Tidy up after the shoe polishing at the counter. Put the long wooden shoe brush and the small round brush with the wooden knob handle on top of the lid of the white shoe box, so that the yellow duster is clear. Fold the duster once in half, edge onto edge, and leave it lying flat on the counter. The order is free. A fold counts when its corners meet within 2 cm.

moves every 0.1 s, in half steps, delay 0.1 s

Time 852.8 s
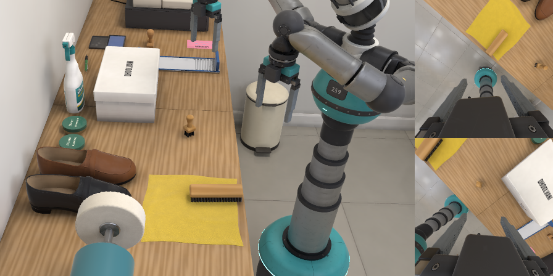C537 R509675605500600500426500568080e548624659 L554673514500600500427500568080e611643496

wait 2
R499502503500502500500
R498508505497508499500
R500512509495512498500e496522515
R499516512494514496500e493530519
R499522512493518494500e491536519
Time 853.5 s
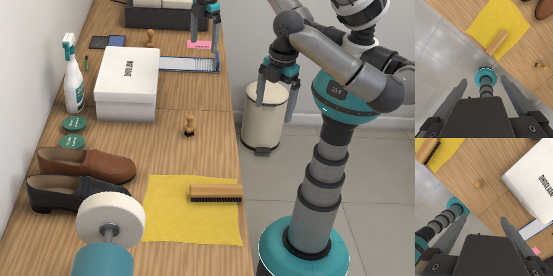C537 R509677606501600497431503572080e548626661 L554673514500600500427500568080e611643496

R498528510492522493500e490542520
R499534507491524491500e487548519
R501538502493524490500e484554518
R503540492493524490500e477560513
R505542482492524488500e475564507
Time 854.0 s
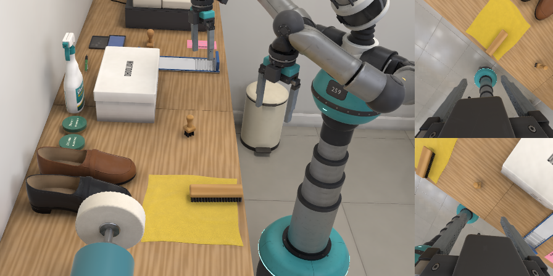C537 R509687607508599488451515586080e543642667 L554673514500600500427500568080e611643496

R506544475494522487500e471564498
R508542465497520488500e466562489
R509538454498518490500e461560478
R510532445500516491500e457556469
R510526440502514495500e455544459
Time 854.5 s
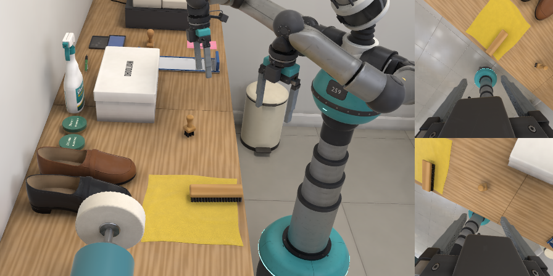C537 R511697598515597482468522592080e536656665 L554673514500600500426500568080e611643496

R512520435504512498500e456536452
R514510434505510502500e457526445 Le500502500
R512502435507508506500e460514442
R510496436510508511500e462500438 Le502498499
R510494440510510513500e468492440 Le503498501
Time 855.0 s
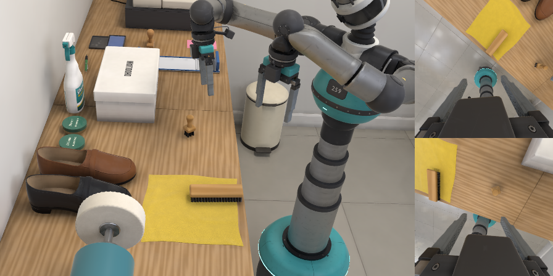C537 R514700580512598486478516596080e524665652 L553673514500600500427500568080e611643496

R506486446508510516500e475482441
R507482453508508516500e478478444
R506480460507508519500e484474450
R502480466505508520500e490470459
R500480471505508520500e492470460
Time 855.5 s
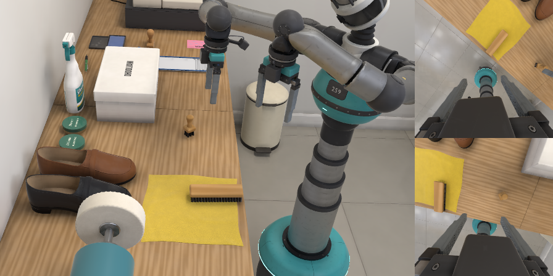C537 R516696567495600494485505599080e517660635 L554673514500600500427500568080e612642496

R500482476504506518500e495472465
R500484480502506514500e497478475
R500486487501506513500e500480480
R498490492502504508500e500484487
R500494496
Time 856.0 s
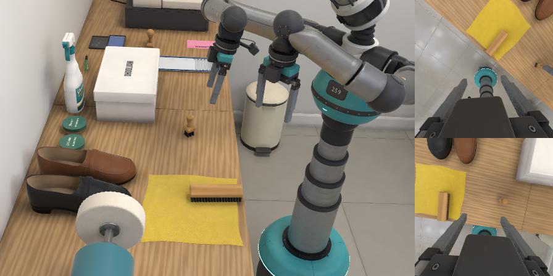C537 R516691562480598498490500600080e516653627 L554673514500600500427500568080e612643496

R499498498
hold
R500500500501500502500
hold
R501504497500500500490 L501502497
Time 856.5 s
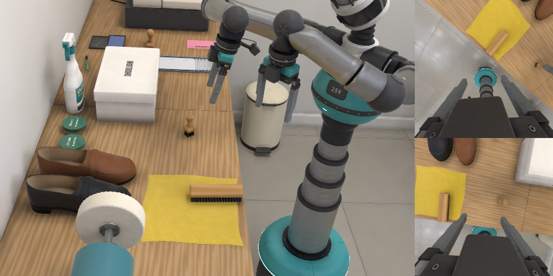C537 R515691561479598498491500600080e516652626 L554673514500600500427500568080e612642496

R503518479 L508510485
R508534455 L516522468e530498479
R514546434 L519530456e540492477
R516550424 L522532452e543492478
R514554421 L526536451e547490478
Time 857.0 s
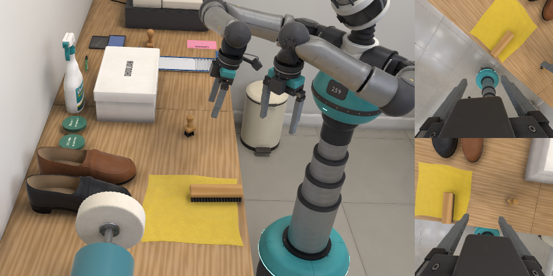C537 R518699550479598499491499600070e515653618 L557678507500600500427500568080e617642493

R513556419498502501500 L527536448e548492480
R515560418 L528538445e544506480
R516560420 L526540446
R513560419 L526540446
R512560417 L526538446
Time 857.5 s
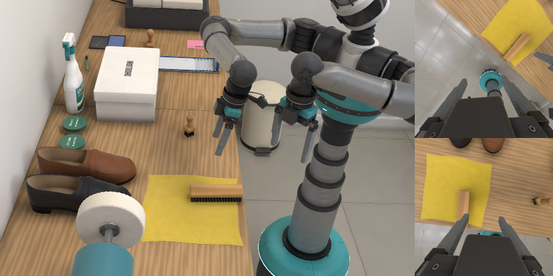C537 R522715528479598499492499600070e516658596 L564689492500600500427500568080e629643487

R510562422 L523534450
R511564433 L519530456
R505558458 L515526462
R499548483498502501500e508518485 L514522469
R496528495 L509512482
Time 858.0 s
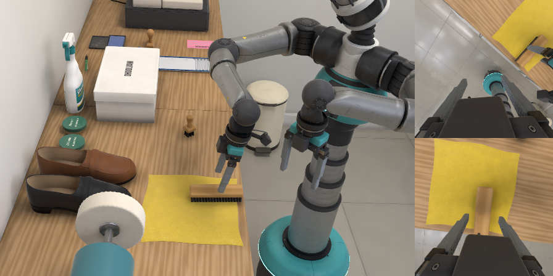C537 R524732511479598499492499600070e523667578 L570698480500600500427500568080e636649483

hold
L500500500
hold
R498502501
R496516500
